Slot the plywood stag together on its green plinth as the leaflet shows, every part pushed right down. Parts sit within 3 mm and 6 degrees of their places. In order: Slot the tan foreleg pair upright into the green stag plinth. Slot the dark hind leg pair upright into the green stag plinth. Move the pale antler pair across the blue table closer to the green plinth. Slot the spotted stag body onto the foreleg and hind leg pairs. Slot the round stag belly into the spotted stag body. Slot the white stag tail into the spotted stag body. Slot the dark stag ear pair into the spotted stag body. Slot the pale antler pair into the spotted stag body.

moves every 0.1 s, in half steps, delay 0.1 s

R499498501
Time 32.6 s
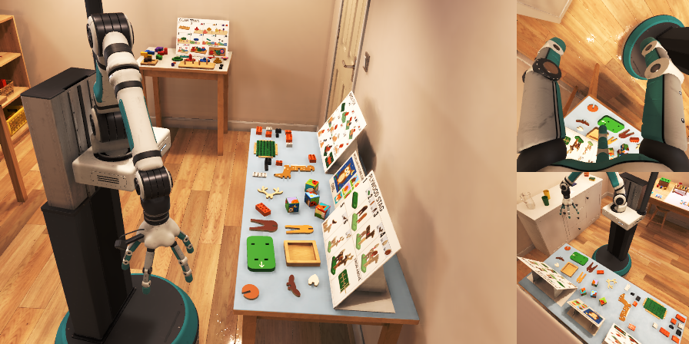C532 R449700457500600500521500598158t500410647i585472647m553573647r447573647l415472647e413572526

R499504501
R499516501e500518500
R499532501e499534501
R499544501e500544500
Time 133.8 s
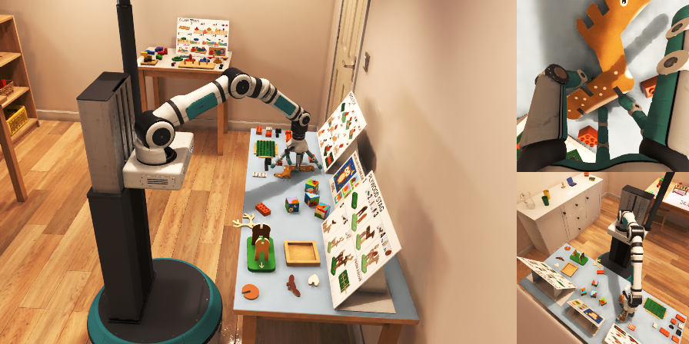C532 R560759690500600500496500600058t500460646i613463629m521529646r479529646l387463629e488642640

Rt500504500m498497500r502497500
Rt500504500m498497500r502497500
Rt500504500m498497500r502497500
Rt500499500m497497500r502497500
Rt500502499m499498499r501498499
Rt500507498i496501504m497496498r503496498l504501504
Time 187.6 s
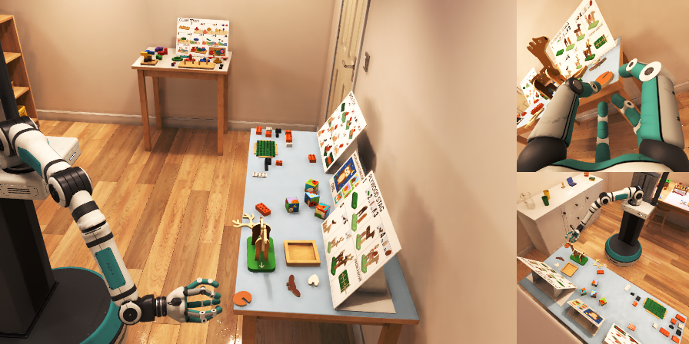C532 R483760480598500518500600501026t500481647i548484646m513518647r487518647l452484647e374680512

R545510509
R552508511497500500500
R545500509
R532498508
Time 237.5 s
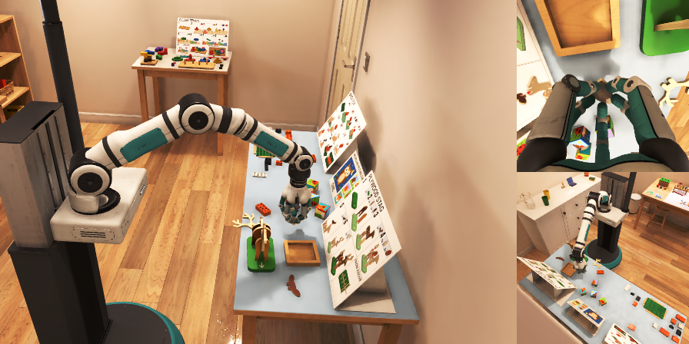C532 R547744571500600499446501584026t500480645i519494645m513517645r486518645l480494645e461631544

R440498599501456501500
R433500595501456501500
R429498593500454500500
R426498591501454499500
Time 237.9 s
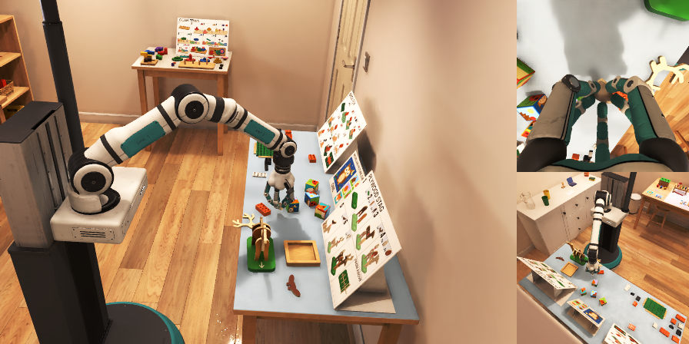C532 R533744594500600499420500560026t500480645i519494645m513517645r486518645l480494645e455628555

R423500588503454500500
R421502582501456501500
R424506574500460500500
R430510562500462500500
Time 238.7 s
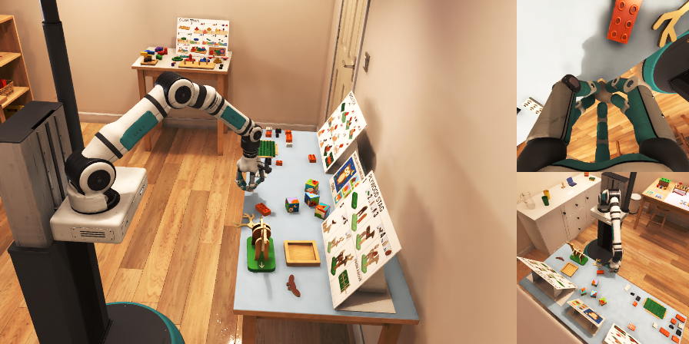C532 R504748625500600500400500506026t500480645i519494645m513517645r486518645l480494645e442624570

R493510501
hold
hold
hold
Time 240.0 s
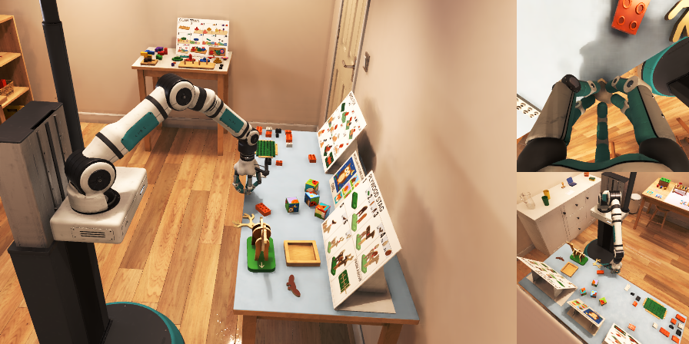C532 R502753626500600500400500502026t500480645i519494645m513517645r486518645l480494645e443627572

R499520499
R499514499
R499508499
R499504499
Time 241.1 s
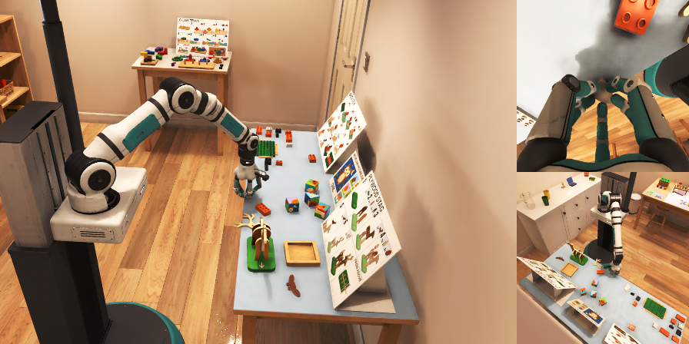C532 R502758627501600500400501503027t500480644i519494645m513517645r486518645l480494645e444630573

Rt500495500i503499500m501503500r499503500l497499500
Rt500493502i503499500m501503500r499503500l497499500
Rt500491502i503499500m502504500r498504500l496499500
Rt500493502i504499501m503505501r497505501l495498501
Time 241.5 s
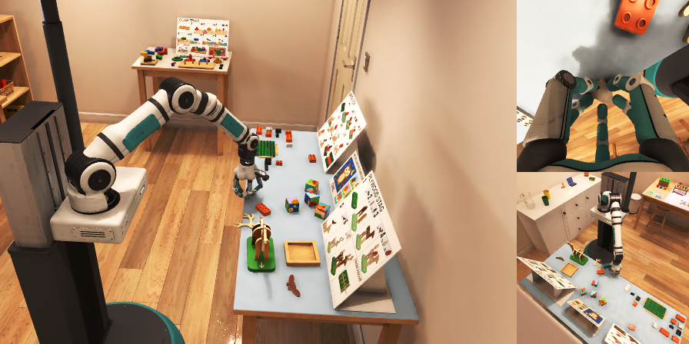C532 R502758627501600500400501503036t500473644i523493645m515520645r484521645l476492645e444630573

Ri505498501m503505502r497505502l495498502
Rt500498501i505498501m503504502r497505502l495498502
Ri505498501l497499501
hold
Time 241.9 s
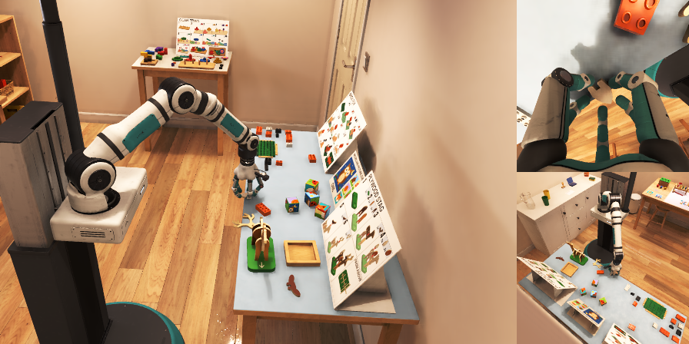C532 R502758627501600500400501503049t500466646i528491646m518525646r481526646l471490646e444630573

Rm500501500
hold
R499494499
R499472499
R499446496499500499500
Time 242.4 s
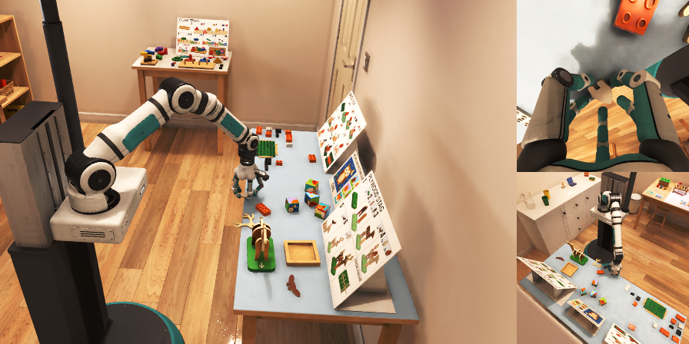C532 R502758627501600500400501503051t500465647i531490646m519526647r480528647l469490647e444630573

R512432483487504490500
R526432469476506481500
R535442467474508475500
R540450470475510471500
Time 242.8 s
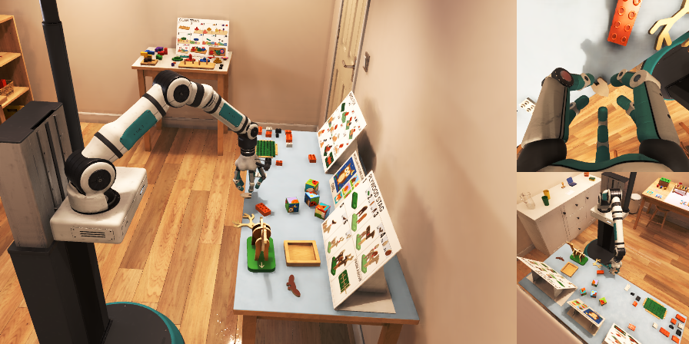C532 R505745623508599491400508505052t500465647i531490646m519526647r480528647l469490647e440623571

R537458475479508473500
R531466481485506476500
R521474488490504481500
R513482493493502487500
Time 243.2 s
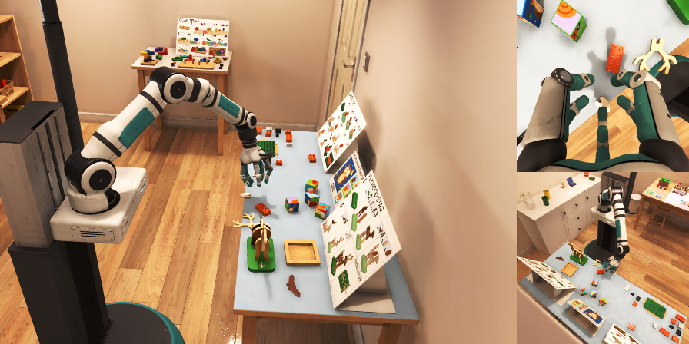C532 R514736617525594476404528509052t500465647i531490646m519526647r480528647l469490647e438621572

hold
R499496499
hold
hold
B499500500
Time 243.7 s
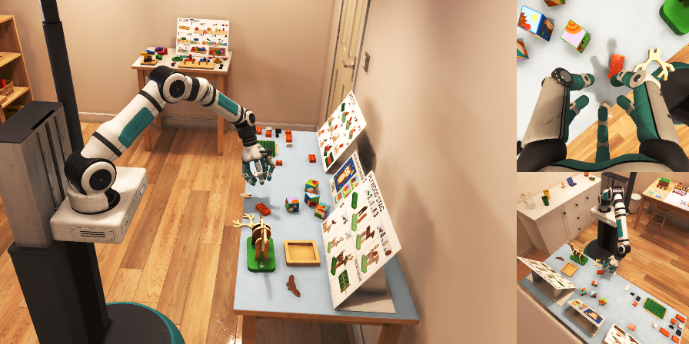C532 R516734617530591473406534509052t500465647i531490646m519526647r480528647l469490647e437621572

B493498500
B482496500
B469493500
B458490500
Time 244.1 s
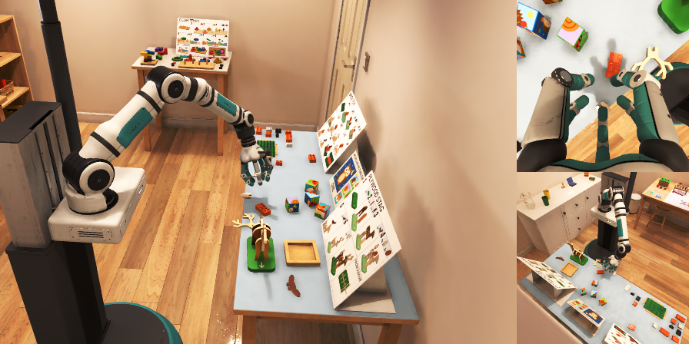C532 R513734616530592473406533509052t500465647i531490646m519526647r480528647l469490647e434621571

B449487500
B443486500
B440485500
B440485500
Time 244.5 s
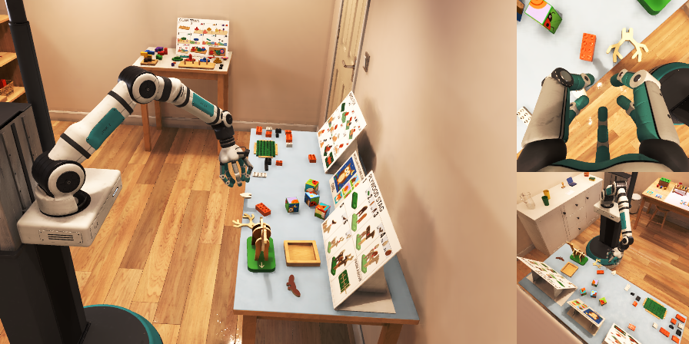C532 R491734611530591473406534509052t500465647i531490646m519526647r480528647l469490647e412620566

B443486500
B449488500
B458490500
B469492500
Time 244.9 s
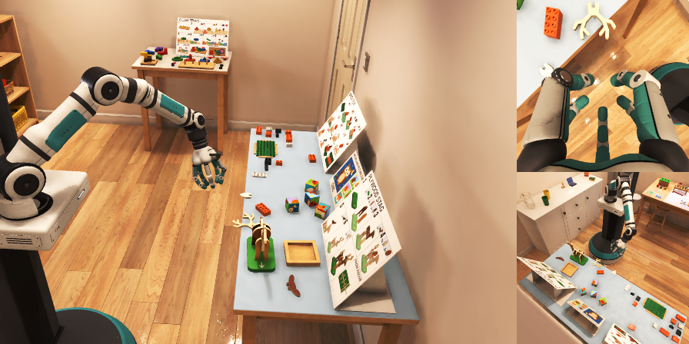C532 R466734606530591473406534509052t500465647i531490646m519526647r480528647l469490647e387621561

B481495500
B492498500
hold
hold
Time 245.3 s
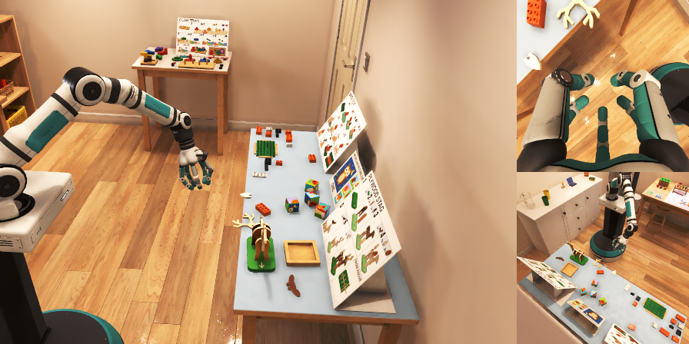C532 R456734604531591473406534509052t500465647i531490646m519526647r480528647l469490647e378621559

hold
hold
hold
hold
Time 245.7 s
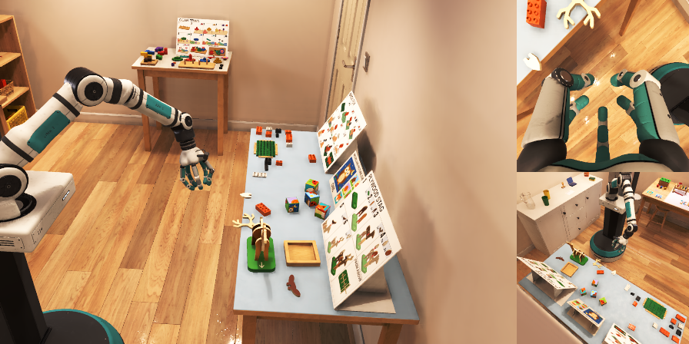C532 R457734604530591473406534509052t500465647i531490646m519526647r480528647l469490647e378621559

hold
R509510492492502491500
R522524482483504483500
R533534479478506471500
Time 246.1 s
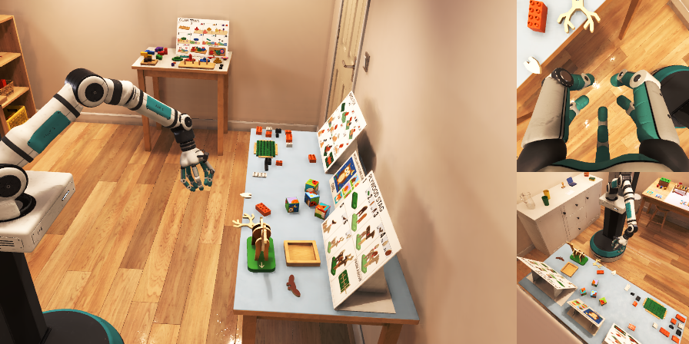C532 R459737602535588467409540508052t500465647i531490646m519526647r480528647l469490647e379624561

R543536478477506461500
R547536488477502453500
R548532498480498447500
R546530511485492445500
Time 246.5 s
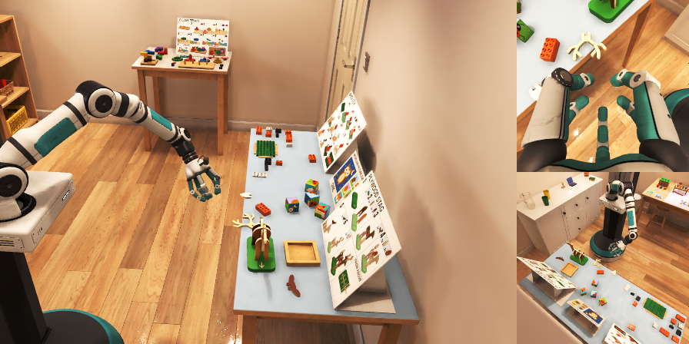C532 R470744599559565453427568501052t500466647i531490646m519526647r480528647l469490647e381638569

R545526523491488445500
R536524537497482445500
R529524547502478445500
R520526558507472449500
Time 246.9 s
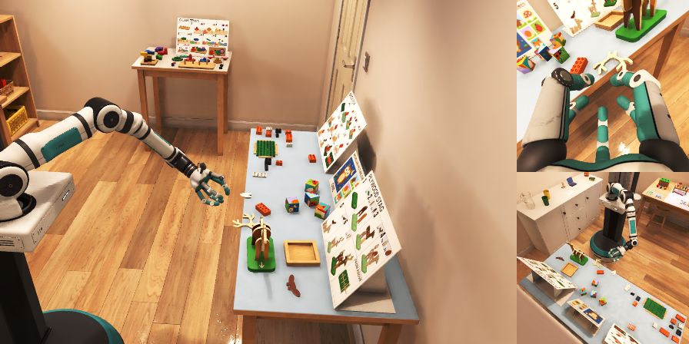C532 R479749605582538458455589493052t500466647i531490646m519526647r480528647l469490647e382650574

R513528562511468454500
R505528562513468459500
R499526559513468465500
R496524548512472475500
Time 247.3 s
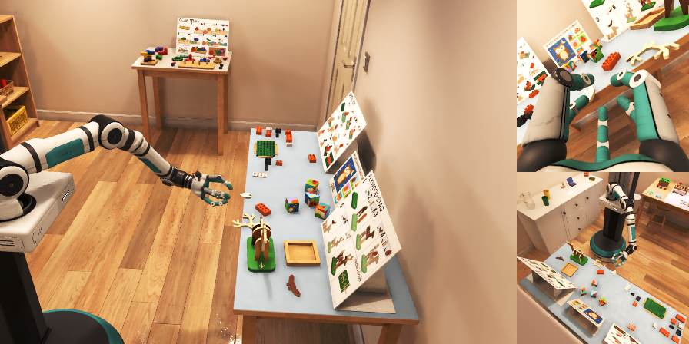C532 R483754620597511479487599494052t500466647i531490646m519526647r480528647l469490647e381668578

R498522535510478482500
R504516521507484487500
R507512510504490493500
hold
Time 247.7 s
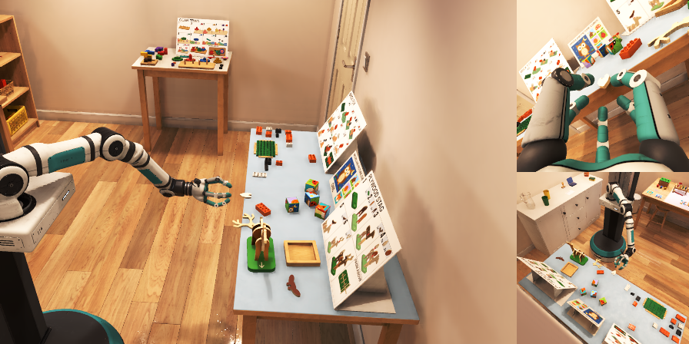C532 R484759627600500494500600500052t500466647i531490646m519526647r480528647l469490647e380681578

hold
R499496499
hold
Rt500510500i509497500m496494501r504494501l491497500
Rt500511501
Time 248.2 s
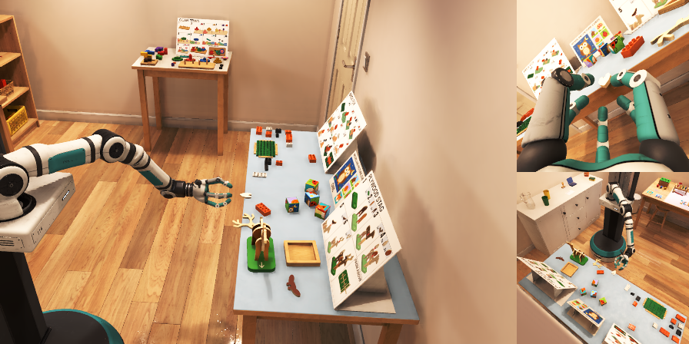C532 R484759627600500495500600500052t500466647i531490646m519526647r480528647l469490647e381681578

Rt500512500i510497500m495493500r505494500l491497500
Rt500509499i510497500r505494499l490497500
Ri509497500m498497499l490497500
Rl493498500
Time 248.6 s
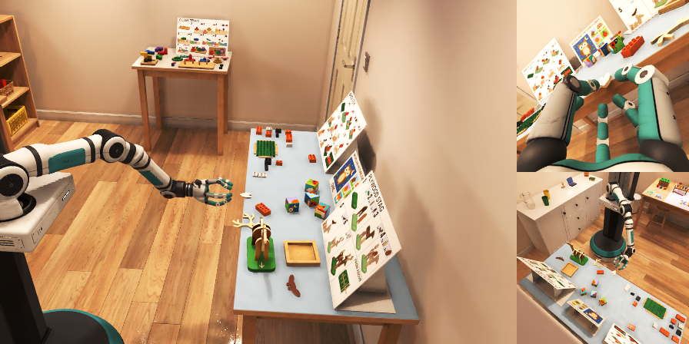C532 R484759627600500495500600500031t500479647i542486647m514520647r485521647l459486647e381681578

hold
hold
hold
hold
R523504498
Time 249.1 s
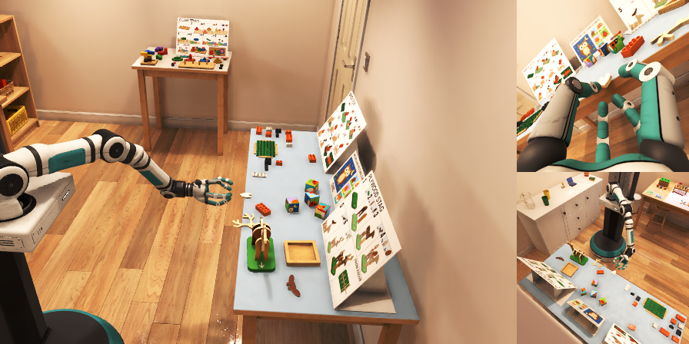C532 R484759627600500495500600500026t500482646i548484647m513519647r487519647l452484647e381681578

R547510497
R554508495
R547502497
R533500496500498500500
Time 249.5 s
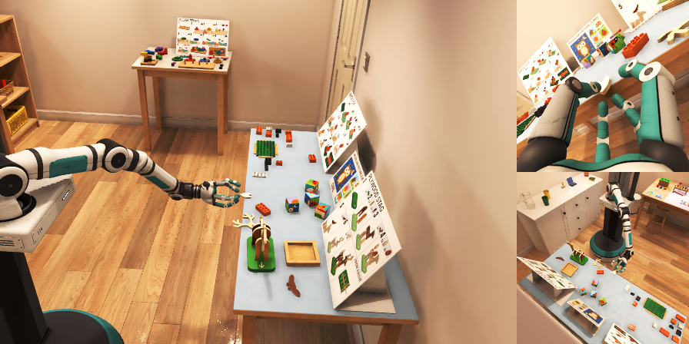C532 R494761627600500495500600500026t500482646i548484647m513519647r487519647l452484647e383689575

R521498496
R509498497
hold
R500496497m499500500r499500501
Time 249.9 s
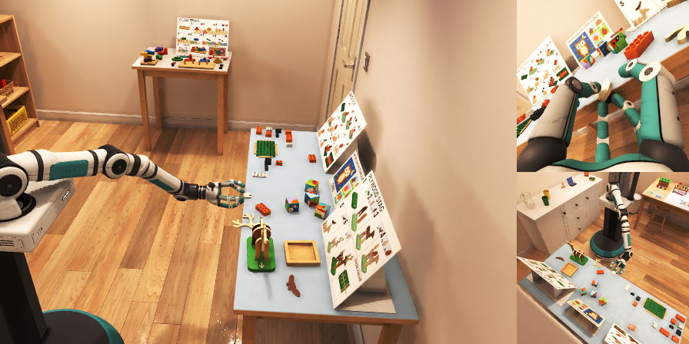C532 R497762627600500496500600500025t500482646i548484647m513518647r487518646l452484647e384694572

hold
Rt500509500m501502500r499501501
Rt500510500m496494500r504494500
Rt500510499m496494500
hold
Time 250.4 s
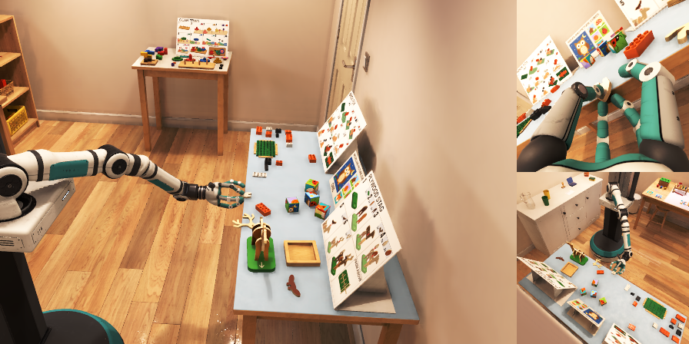C532 R497762627600500496500600500017t500490646i548484647m512516647r489515647l452484647e384694572

Rt500505499m496494500
Rt500507497
Rt500509496m496494499
Rt500510494m497494499r502497499
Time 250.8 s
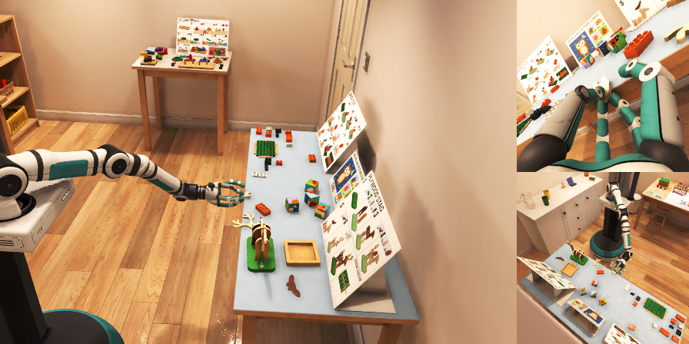C532 R497762627600500496500600500011t500492647i548484647m509513648r490513647l452484647e384693572

Rt500511493m498493499r503496499
Rt500511492
hold
hold
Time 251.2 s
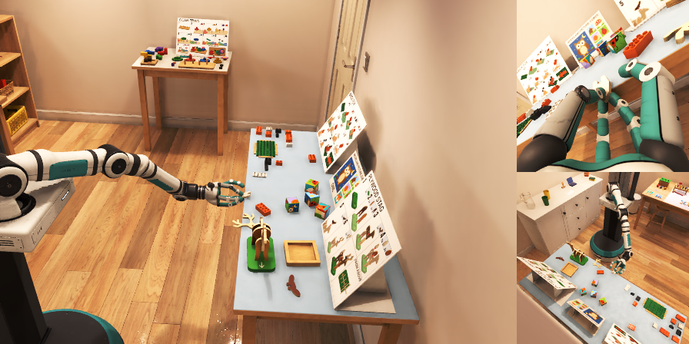C532 R497762627600500495500600500009t500494645i548484647m509513649r491514648l452484647e384693572

hold
R506476497
R506456497
R510436485501506501500t500498502
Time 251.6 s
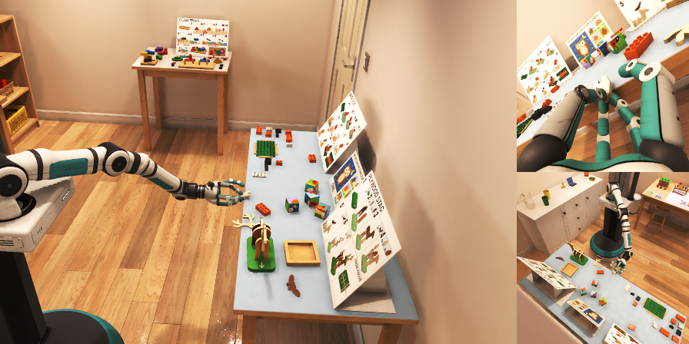C532 R497758627600501496499600500009t500496644i548484647m508514650r491515649l452485647e384688573

R516428462504516504500
R524434435505526511500t500500501m497493497
R531442414508532517500t500507495r502495499
R533446402511536520500m496495497
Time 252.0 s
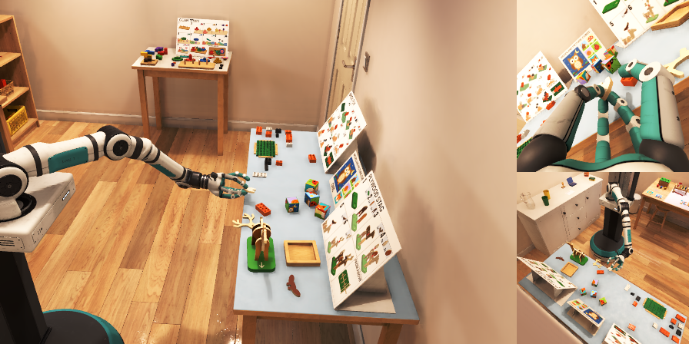C532 R502746617598507482494600504009t500491648i548484647m508510649r492512648l452484647e387675573

R526448400512538521500t500508494
R517450400514538523500
R510452401518538524500
R502452404521536527500
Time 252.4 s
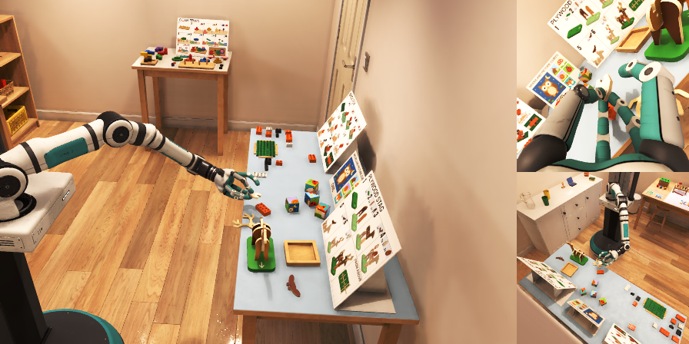C532 R507737595587525458480597517008t500493645i548484647m508512650r492513649l452484647e391660567

R493452407522536529500
R485452412526536530500
R477452419531534529500
R472450427533530529500
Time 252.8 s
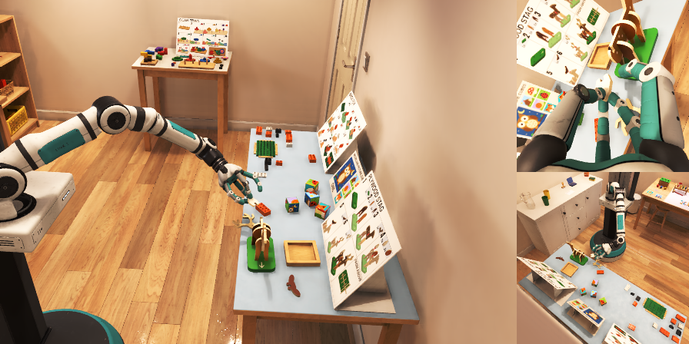C532 R505728575566551445468586541008t500493645i548484647m508512650r492513649l452484647e393643558

R467448437536528529500
R464444448541528528500
R464442460545526526500
R461436471548522523500
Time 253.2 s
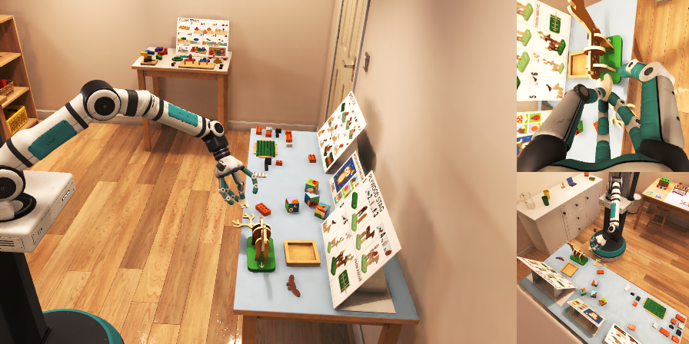C532 R497717563542577452464563569008t500494645i548484647m508512650r492513649l452484647e392626547

R461430479549518519500
R465426489546514514500
R472430497541512511500
R479440501535510508500
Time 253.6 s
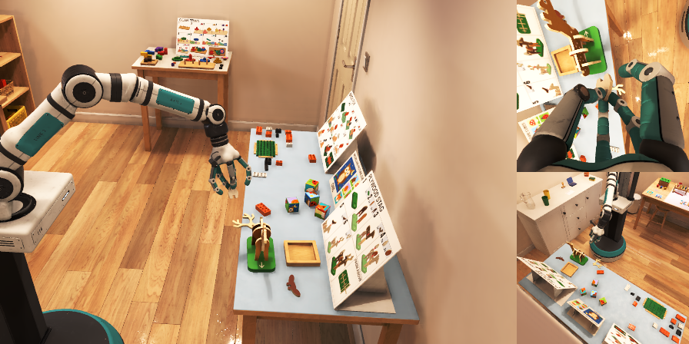C532 R489703560528593478468531590008t500494645i548484647m508512650r492513649l452484647e385611535

R484452501528506506500
R487464501520504503500
R492474500513504502500
R494486500
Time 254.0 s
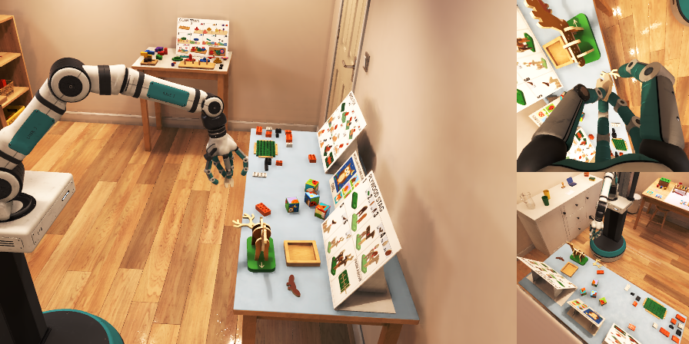C532 R487694561524597494472513595008t500494645i548484647m508512650r492513649l452484647e380605529

R497494497503500500500
hold
R497498497
hold
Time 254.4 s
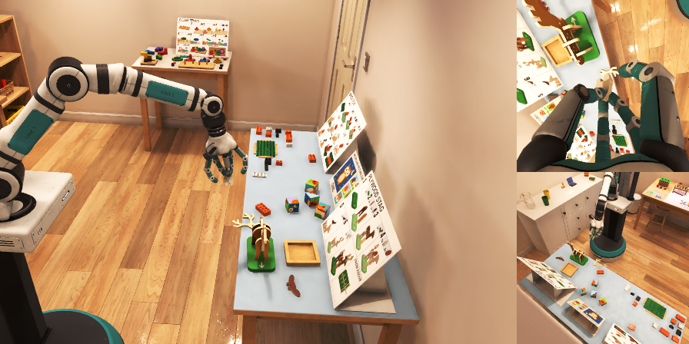C532 R486693561524597496472511596008t500494645i548484647m508512650r492513649l452484647e380604528

B505499500
B513497500
B523495500
B532493500
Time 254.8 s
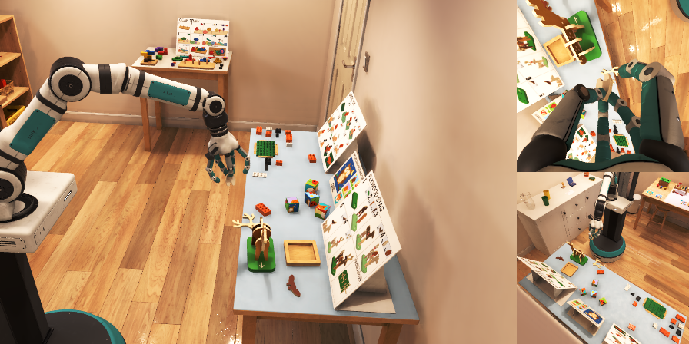C532 R489693560524597496472511596008t500494645i548484647m508512650r492513649l452485647e382604527

B538491500
B543490499
B546489499
B548489500
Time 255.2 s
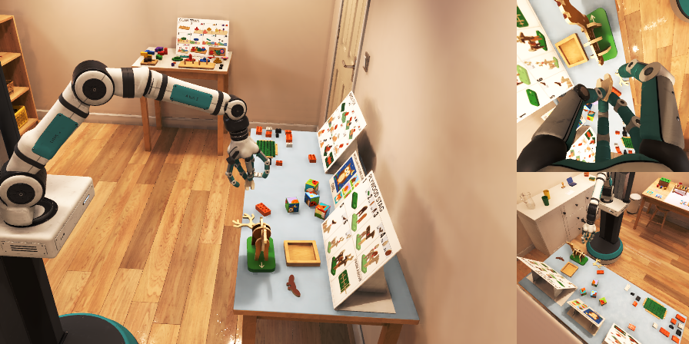C532 R510693555524597496473511596008t500494645i548484647m508512650r492513649l452484647e403604522

B547489500
B544490500
B539491500
B533493499
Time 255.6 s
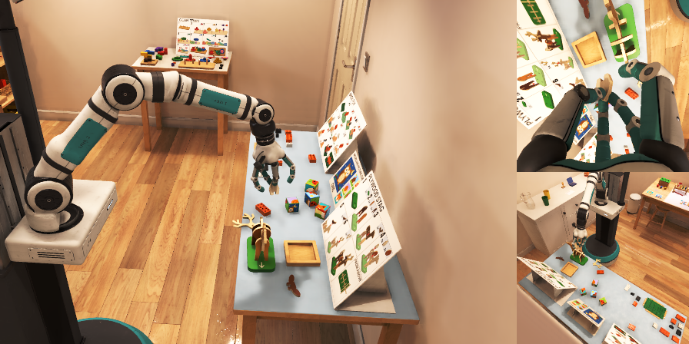C532 R527693550524597496473511596008t500494645i548484647m508512650r492513649l452484647e418604518

B525495499
B516496500
B507498500
hold
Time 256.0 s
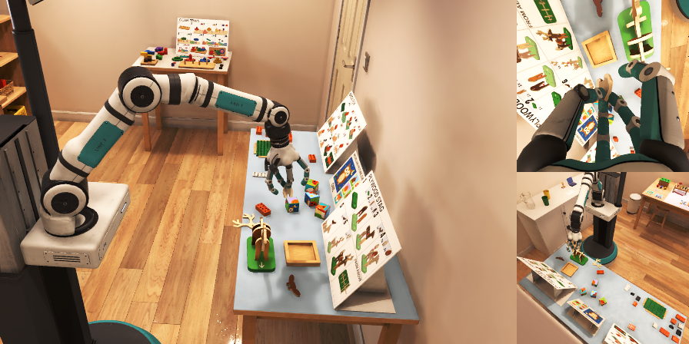C532 R537693547524597496473511596008t500494645i548484647m508512650r492513649l452484647e430603514

hold
hold
hold
hold
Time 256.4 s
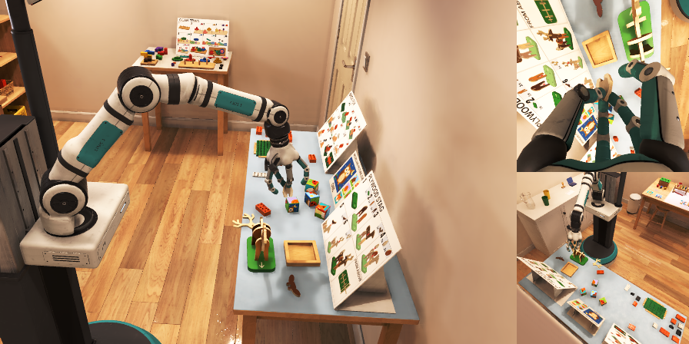C532 R537693548524597496473511596008t500494645i548484647m508512650r492513649l452484647e430604514

hold
hold
R483516497508502506500
R468536498518504516500
R452552499529508522500
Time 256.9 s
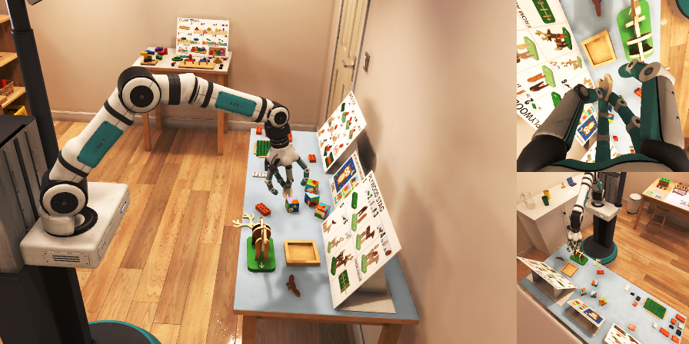C532 R535695548522598498473508596008t500494645i548484647m508512650r492513649l452485647e430604514

R441562502536512526500
R441562502538516525500
R448556503538516522500
R460548502532514516500
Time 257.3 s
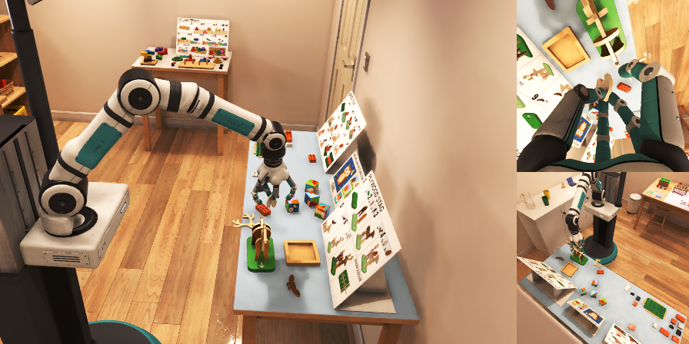C532 R524708549505598521483480597008t500494645i548484647m508512650r492513649l452485647e431603510

R472540499525514512500
R482532498517510506500
R489526497508504503500
hold
